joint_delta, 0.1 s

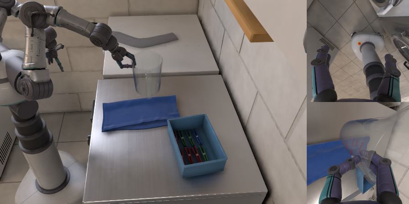R joints 156 -23 -53 116 -124 41 140, 321 -349 1020, 45 -34 -83, 70 -45 56, 0, tips 0 -1 92, 8 9 96, -8 7 95. L joints 125 36 43 126 100 55 -14, 270 140 819, 0 0 -100, 0 -100 0, 83, tips 0 50 96, 8 -49 97, -8 -49 97. Torso joints 232. Camera -281 -983 1639, 56 48 -68, 66 -75 0

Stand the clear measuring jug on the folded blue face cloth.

R540497462567469482492500t500520484i500474481m500475482 L502501501501502501499500 T499
